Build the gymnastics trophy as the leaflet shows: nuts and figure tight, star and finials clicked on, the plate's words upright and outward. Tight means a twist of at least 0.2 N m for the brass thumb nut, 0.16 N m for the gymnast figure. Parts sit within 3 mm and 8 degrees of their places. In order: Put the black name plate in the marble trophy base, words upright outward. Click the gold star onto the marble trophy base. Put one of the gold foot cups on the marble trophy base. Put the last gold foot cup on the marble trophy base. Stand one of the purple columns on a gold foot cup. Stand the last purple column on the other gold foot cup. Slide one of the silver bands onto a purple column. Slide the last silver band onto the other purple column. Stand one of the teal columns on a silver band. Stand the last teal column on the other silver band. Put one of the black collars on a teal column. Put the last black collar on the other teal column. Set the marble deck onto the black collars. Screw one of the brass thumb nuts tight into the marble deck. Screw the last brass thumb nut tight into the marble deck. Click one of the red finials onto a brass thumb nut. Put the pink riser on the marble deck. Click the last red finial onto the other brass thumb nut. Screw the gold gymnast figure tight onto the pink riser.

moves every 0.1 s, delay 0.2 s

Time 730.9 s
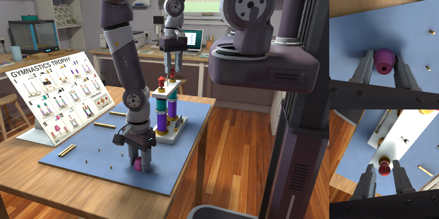C524 R506564479500600500409500458034e529441481 L479620405500600500423500564041e473493406

R501483501500499500510
R499483505500496500500
R497486509500494500500
R493490515500490500500
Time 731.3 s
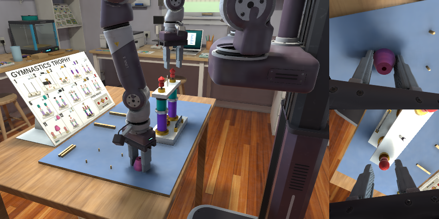C524 R506560479499600500410500457041e533438482 L479620405500600500423500564041e473493406

R491494520500486499500 L501498501
R490497524500484499500 L501494501
R490498526501483500500 L501490500
R490499526501482501500 L502485500500499500500
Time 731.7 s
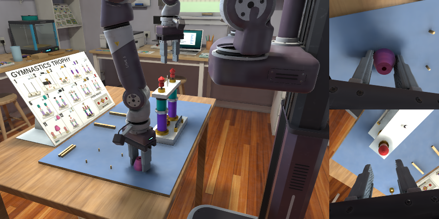C524 R503555486500600500418500442044e536436485 L479619405500600500423500564041e473493406

R489499526501481501500 L502480501
R488499526501482500500 L502473504500497500500
R488499526501482500500 L503467507500494500500
R488501526500482500500 L504462511500491500500
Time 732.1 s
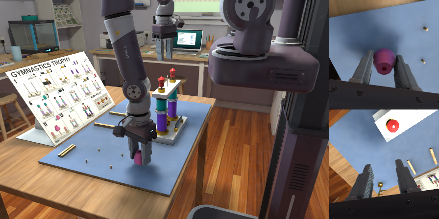C524 R498555497500600500437500423044e534437491 L479612406500600500423500563041e474487406

R488502525500482500500 L506458514500488499500
R488504524501482501500 L507455516500486499500
R488507522501481501500 L507454516500485499500
R487509520501481501500e492507507 L507454518500485499500e526456511
